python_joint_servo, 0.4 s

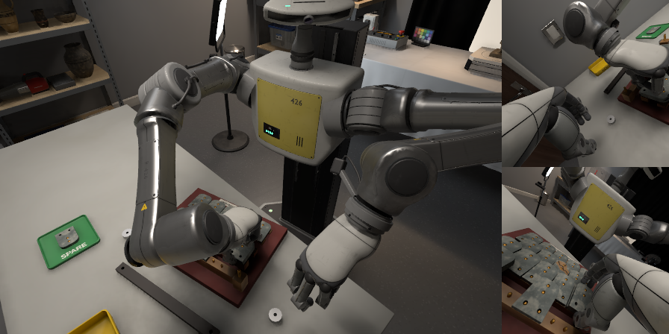R joints 114 6 -121 49 -10 101 39, 512 145 61, -8 -1 -100, -99 -10 8, 53, tips 13 16 134, 26 85 136, 7 86 136, -11 44 65. L joints 128 101 -122 139 78 -51 53, 527 329 127, 0 0 -100, -97 23 0, 35, tips 14 -25 134, 25 -76 135, 7 -77 135, -11 -43 71. Torso joints 555. Base. Camera 771 408 589, -58 -50 -64, -63 78 -4
right.servo_j([1.993, 0.112, -2.107, 0.850, -0.183, 1.771, 0.682])
right.gripper.move(0.053)
right.move_thumb(0.013, 0.016, 0.134)
right.move_index(0.026, 0.085, 0.136)
right.move_middle(0.007, 0.086, 0.136)
right.move_ring(-0.011, 0.044, 0.065)
left.servo_j([2.238, 1.757, -2.130, 2.420, 1.356, -0.886, 0.930])
left.gripper.move(0.035)
left.move_thumb(0.014, -0.025, 0.134)
left.move_index(0.025, -0.076, 0.135)
left.move_middle(0.007, -0.077, 0.135)
left.move_ring(-0.011, -0.043, 0.071)
torso.move(0.555)
base.move(0.000, 0.000, 0.000)

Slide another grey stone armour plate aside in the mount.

right.servo_j([1.989, 0.111, -2.107, 0.852, -0.185, 1.766, 0.681])
right.gripper.move(0.056)
right.move_thumb(0.013, 0.015, 0.134)
right.move_index(0.026, 0.086, 0.136)
right.move_middle(0.007, 0.088, 0.136)
right.move_ring(-0.011, 0.045, 0.066)
left.gripper.move(0.036)
left.move_thumb(0.015, -0.025, 0.134)
